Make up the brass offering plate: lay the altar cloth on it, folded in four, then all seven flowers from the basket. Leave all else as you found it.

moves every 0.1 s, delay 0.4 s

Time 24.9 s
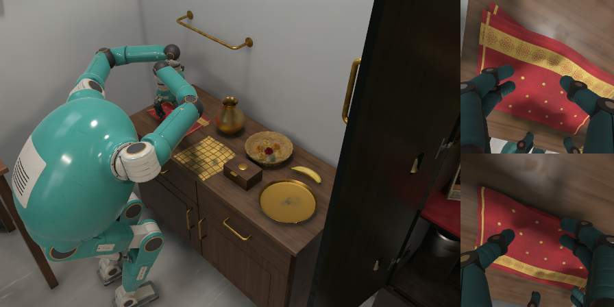C543 R433791628503600499407503536058t500462646i512537647m488537646e465734563 L438790662503600499593497463058t500538645i512463646m488464646e364741664

R497505508501511501500 L511505496501511500500
R497504507501510501500 L510504496500510500500
R498504506501508500500 L508503496500508501500
R499503504500505500500 L504502498500505501500
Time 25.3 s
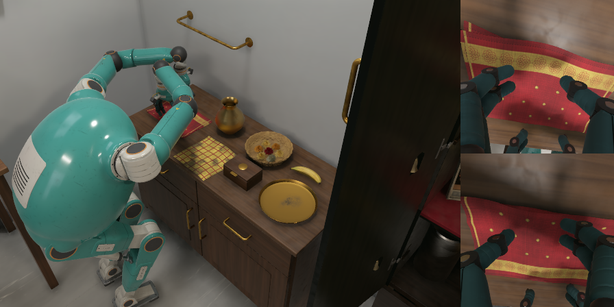C543 R430793632501600499419502558058t500462646i512537647m488537646e460735565 L445792661501600499581499442058t500538645i512463646m488464646e371744664

hold
hold
hold
R500502500 L500503500
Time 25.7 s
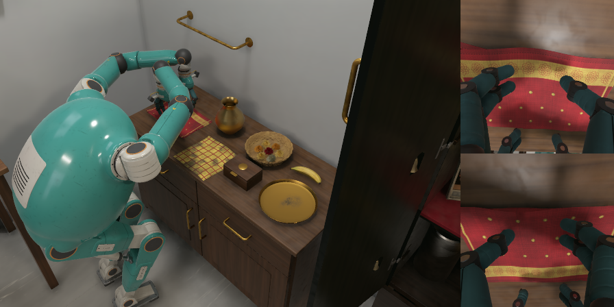C543 R429795635500600500428500570058t500462646i512537647m488537646e456736566 L450794659500600500572500431058t500538645i512463646m488464646e376746663

R499506500 L500507499
R499510500 L499511499
R499512500 L499513499
R498513499 L499513499
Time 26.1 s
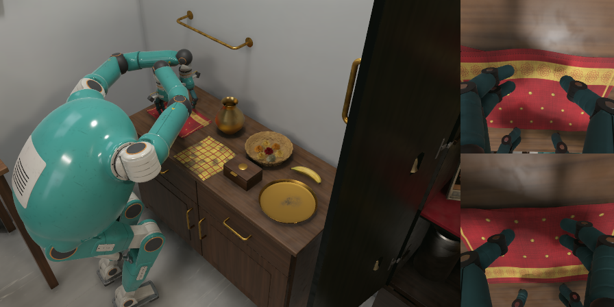C543 R429795636500600499429500571058t500462646i512537647m488537646e455736566 L450794659500600500571500429058t500538645i512463646m488464646e376746663

R498513499 L499513499
R500511500 L499511499
R500507500 L499508499
R500504500
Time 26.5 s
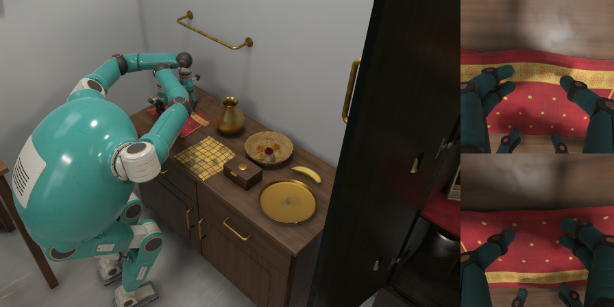C543 R428799636500600499429500571058t500462646i512537647m488537646e454738566 L450798659500600500571500429058t500538645i512463646m488464646e376748663

Re500498500 L499502500500500500500
hold
hold
Rt500504500i500496500m500496500 Lt500496500i500504500m500504500
